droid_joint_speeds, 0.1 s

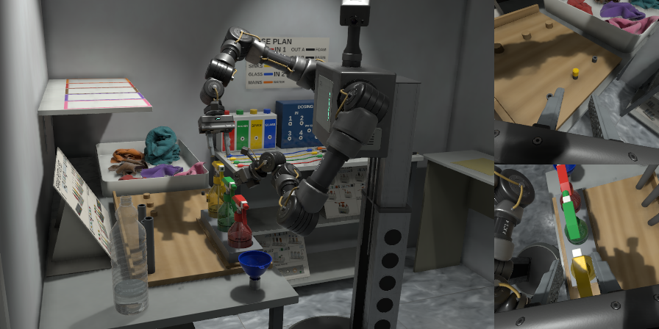R joints 114 3 -118 94 -29 26 -91, 488 95 281, -13 49 -86, 97 26 0, 42. L joints 30 10 -84 117 43 -70 3, 444 -79 107, 67 -47 -58, -65 -75 -13, 36. Torso joints 803. Base. Camera 511 1618 695, -7 -96 -29, -100 7 2

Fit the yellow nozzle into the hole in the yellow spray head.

[-0.03, 0.04, -0.03, 0.03, 0.01, -0.02, -0.04, 0.62, -0.20, -0.44, 0.63, -0.47, -0.42, -0.25, 0.19, 0.67, 0.000, 0.000, 0.000, 0.00]
